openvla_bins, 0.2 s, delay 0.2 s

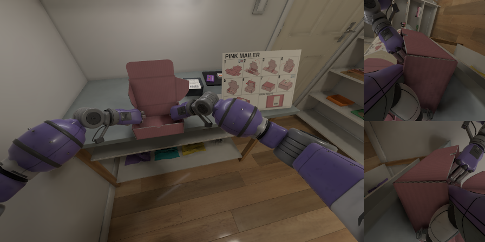R -16 -27 631, -4 1 100, -98 20 -4, 3, tips 15 35 124, 20 53 125, 4 53 124, -12 52 121. L -217 -3 601, -9 4 100, -99 13 -10, 8, tips 15 -33 125, 21 -56 126, 4 -56 125, -12 -57 122. Base. Head -11 46. Camera 1232, 0 -70 -71

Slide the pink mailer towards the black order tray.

128 128 128 128 128 128 0 128 128 128 128 128 128 128 128 128 128 128 128 128 130 131 127 116 131 0 130 111 118 128 137 123 128 133 125 129 129 127 128 128 128 128 128
